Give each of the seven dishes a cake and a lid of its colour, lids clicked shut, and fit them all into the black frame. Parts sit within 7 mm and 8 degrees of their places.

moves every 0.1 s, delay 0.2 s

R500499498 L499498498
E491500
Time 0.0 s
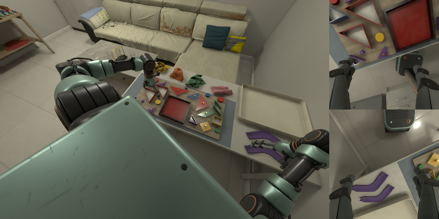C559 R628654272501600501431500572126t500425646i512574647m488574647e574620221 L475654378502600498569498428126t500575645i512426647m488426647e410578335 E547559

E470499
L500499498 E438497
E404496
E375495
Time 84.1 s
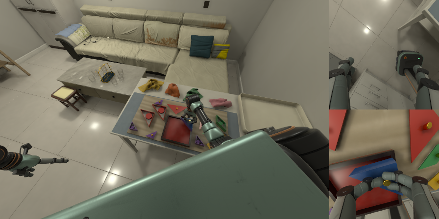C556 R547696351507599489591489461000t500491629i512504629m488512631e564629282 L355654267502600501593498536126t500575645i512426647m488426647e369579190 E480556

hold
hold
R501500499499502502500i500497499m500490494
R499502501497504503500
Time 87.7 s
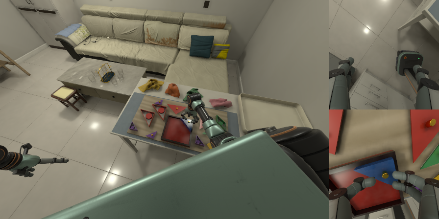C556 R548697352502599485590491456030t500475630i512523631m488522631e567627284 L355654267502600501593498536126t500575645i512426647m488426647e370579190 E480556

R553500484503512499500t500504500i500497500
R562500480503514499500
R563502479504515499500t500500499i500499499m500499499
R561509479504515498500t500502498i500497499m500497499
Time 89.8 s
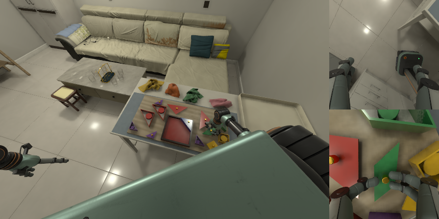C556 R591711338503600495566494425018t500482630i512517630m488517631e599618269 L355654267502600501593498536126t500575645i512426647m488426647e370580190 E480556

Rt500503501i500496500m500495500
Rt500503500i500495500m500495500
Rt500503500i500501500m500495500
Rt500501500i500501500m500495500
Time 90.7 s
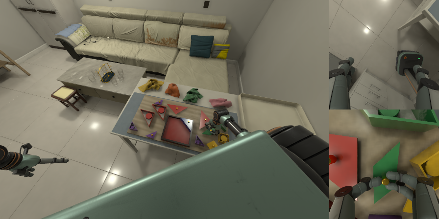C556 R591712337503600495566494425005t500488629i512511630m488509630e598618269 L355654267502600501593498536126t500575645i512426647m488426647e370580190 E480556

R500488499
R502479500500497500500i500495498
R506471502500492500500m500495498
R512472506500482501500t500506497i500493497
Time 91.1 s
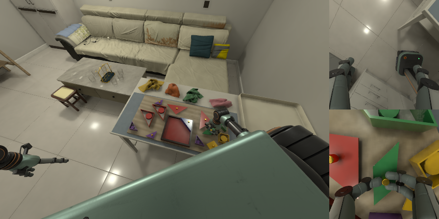C556 R591709337503600495566494425004t500489628i512511630m488508630e601616268 L355654267502600501593498536126t500575645i512426647m488426647e370579190 E480556

R520482510499469501500t500507496i500493496m500494497
R526492513499459500500i500492496
R529497516500455500500t500508496m500494497
R529498516500454500500
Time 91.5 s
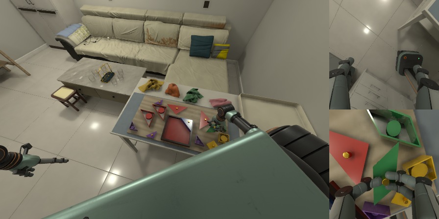C556 R597700341505600495587494451003t500489629i512510630m488508630e607610271 L355654267502600501593498536126t500575645i512426647m488426647e370580190 E480556

R529499516500453500500
R529499517501453500500
R528499516501454500500
R525498514500459500500
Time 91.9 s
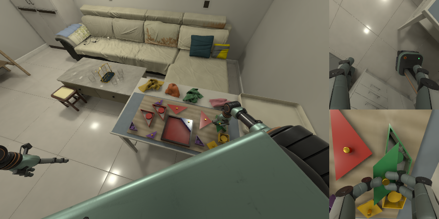C556 R609700348506600499599494514003t500489629i512510631m488507630e608608276 L355654267502600501593498536126t500575645i512426647m488426647e369579190 E480556

R517499509500472500500
R510499504501483500500
R504499501
R501499499500498499500
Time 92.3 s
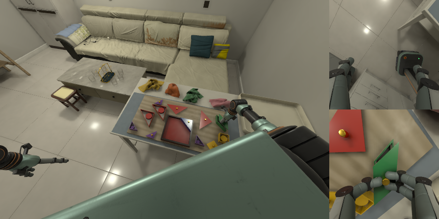C556 R617700354506600502580494560002t500489629i512510631m488507630e608607279 L355654267502600501593498536126t500575645i512426647m488426647e369579190 E480556

hold
Ri500491495
hold
hold
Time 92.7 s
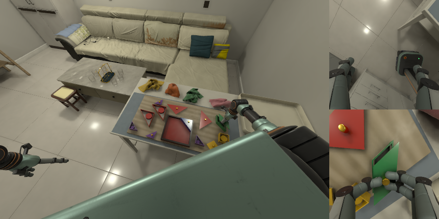C556 R618700354506600503578493563002t500489629i512510631m488507630e608607280 L355654267502600501593498536126t500575645i512426647m488426647e369579190 E480556

R497500498497501499500
R495501497494501497500
R495501497494501497500
R496502498496500498500
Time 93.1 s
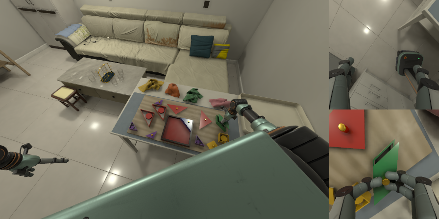C556 R617701354508600498578495562002t500489629i512510631m488507630e605608281 L355654267502600501593498536126t500575645i512426647m488426647e369579190 E480556

R499504498
R500505499
R500504501
R499502503
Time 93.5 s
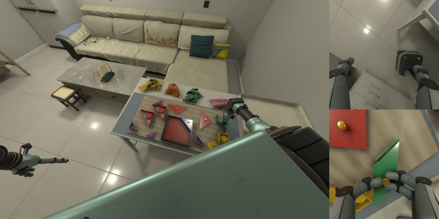C556 R616702353510599495578496562002t500489629i512510631m488507630e603610283 L355654267502600501593498536126t500575645i512426647m488426647e370579190 E480556

R499501506501500500500
R499501507503500500500
R500503503506500501500i500491494m500495498
R500505499509500501500
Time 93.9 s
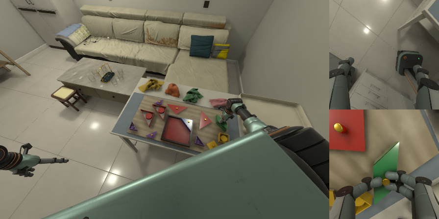C556 R616704356510599496578495562002t500489629i512510631m488507630e601611285 L355654267502600501593498536126t500575645i512426647m488426647e370579190 E480556

R501505496508500501500
R500505497506500501500
R501506498
R500510499
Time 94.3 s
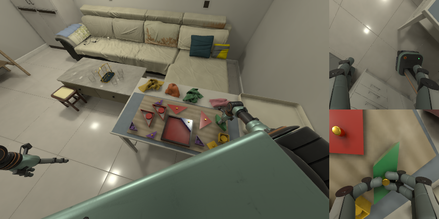C556 R615706356508599507578489562002t500489628i512510630m488507630e604611280 L355654267502600501593498536126t500575645i512426647m488426647e369579190 E480556

R500513499
R500516499500500501500
Ri500493498m500495498
R501513498
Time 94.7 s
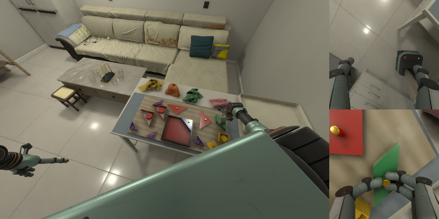C556 R616707358508599508578488562001t500490626i512510628m488507629e603612282 L355655268503600501593497536126t500575645i512426647m488426647e371580192 E480556

R501506498
R501497498
R501489498
R500480499
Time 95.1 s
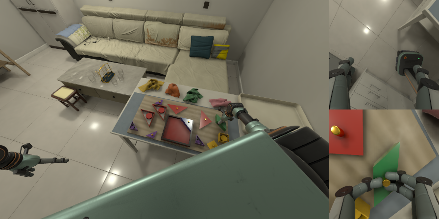C556 R616706356508599508578489562002t500490628i512510630m488507629e604611280 L355654267502600501593498536126t500575645i512426647m488426647e370580191 E480556

R492468499501498500500
R482461499500496500500t500507495m500494496
R465463500500492500500
R451471502500489500500
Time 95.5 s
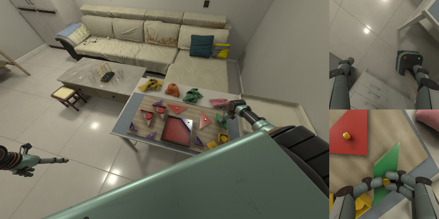C556 R612695356507599508576489564002t500490628i512510631m488507630e611605276 L355654267502600501593498536126t500575645i512426647m488426647e369579190 E480556

R443483502500487500500
R442493501500487500500
R441498500500486500500
R441498500500486500500
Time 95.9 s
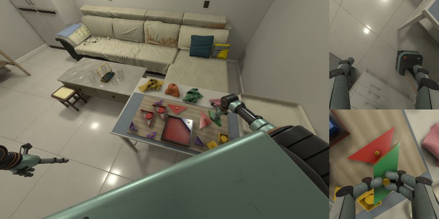C556 R590688357506599510564489576002t500490628i512510631m488507630e607609275 L355654267502600501593498536126t500575645i512426647m488426647e369580190 E480556

R441498501500486501500
R442498501499486501500
R442497501500486500500
R442497501500487500500
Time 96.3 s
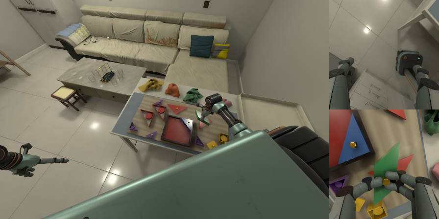C556 R566687358504599510548489587002t500490628i512510631m488507630e590622275 L355654267502600501593498536126t500575645i512426647m488426647e370579190 E480556

R443498501500487500500
R443500501500486500500
R445501501500487500500
R448502500500488500500
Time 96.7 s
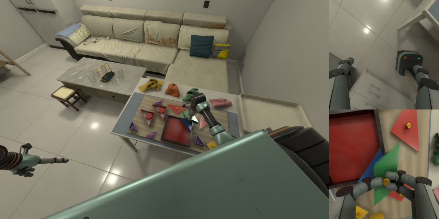C556 R542687358502599511530489595002t500490628i512510631m488507630e568630276 L355654267502600501593498536126t500575645i512426647m488426647e370579190 E480556

R462507500500491500500
R474511500501493501500
R489509499
hold
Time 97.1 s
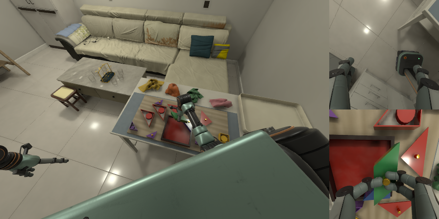C556 R525691359501599511516489598002t500490628i512510631m488507630e552631276 L355655267502600501593497536126t500575645i512426647m488426647e370579190 E480556

R501499499500500500500
hold
Rt500508495i500491495m500495497
hold
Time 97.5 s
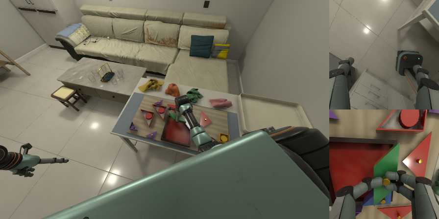C556 R523691358500599511515489598002t500490628i512510631m488507630e551631276 L355654267502600501593498536126t500575645i512426647m488426647e370579190 E480556

hold
hold
R503502500500499501500
R503505500500499502500
R503507499500499502500
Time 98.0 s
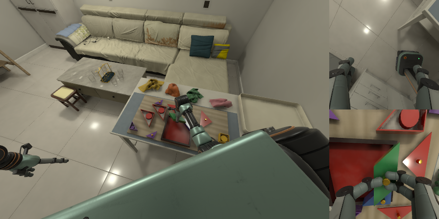C556 R523691359500599511515489598001t500490628i512510631m488507630e551631276 L355654267502600501593498536126t500575645i512426647m488426647e370579190 E480556

R502507499
R501508499
R501510499
R501511500
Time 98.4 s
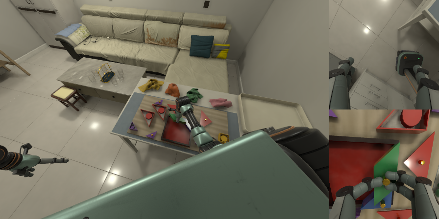C556 R524695359498599511514489598001t500490628i512510631m488507630e552631276 L355654267502600501593498536126t500575645i512426647m488426647e370579190 E480556

R501511502
R502510503
R502508502m500495498
R502508501
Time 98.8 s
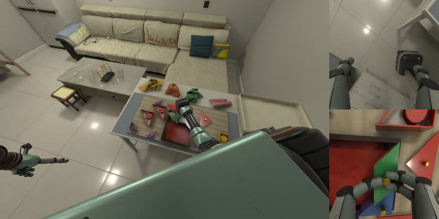C556 R524700359498599511514489598001t500490628i512510631m488507630e552631277 L355654267502600501593498536126t500575645i512426647m488426647e370579190 E480556

R501508500t500506496i500493496m500497498
Rt500502499i500498499m500499499
Rt500499500i500501500m500501500
Rt500498501i500502501m500502501
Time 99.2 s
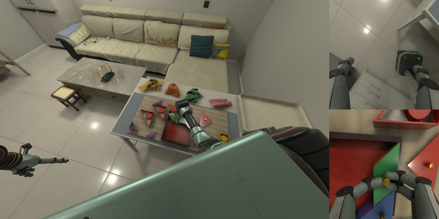C556 R524703360498599511514489598001t500490628i512510630m488507629e551630279 L355654267502600501593497536126t500575645i512426647m488426647e370579190 E480556

Rt500497500i500504500m500504500
R501503499t500496501i500505501m500505501
Rt500492502i500508501m500511502
Rt500490503i500507500m500512502
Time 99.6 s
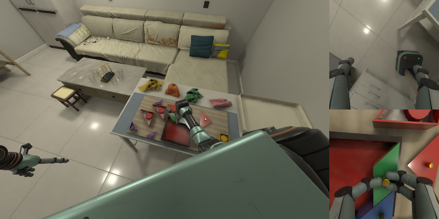C556 R524703360498599511514489598005t500488627i512512630m488508628e551630279 L355654267502600501593497536126t500575645i512426647m488426647e370580190 E480556

Rt500490503i500503500m500511501
Rt500490504m500508501
R501501497t500488504i500502500m500509500
R501498497t500484505i500505500m500510500
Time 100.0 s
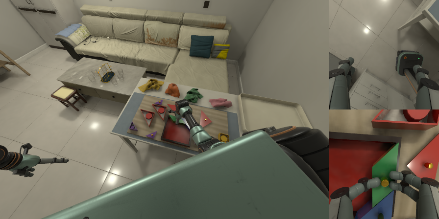C556 R524703361498599512514489598019t500483627i512519630m488520630e551630279 L355654267502600501593498536126t500575645i512426647m488426647e370579190 E480556

R501493497t500484504m500509500
R501487497i500504500m500501500
R501482498t500497501m500496500
R501486499t500507499m500494500
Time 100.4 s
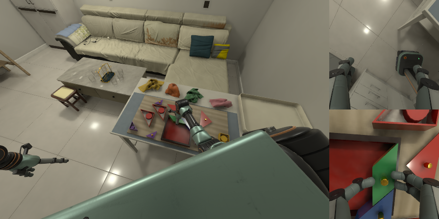C556 R524701360498599511514489598041t500468631i512522631m488530630e552630278 L355654267502600501593498536126t500575645i512426647m488426647e370579190 E480556

Rt500509498
hold
Rt500504499
R503499500t500503500i500496500m500496500
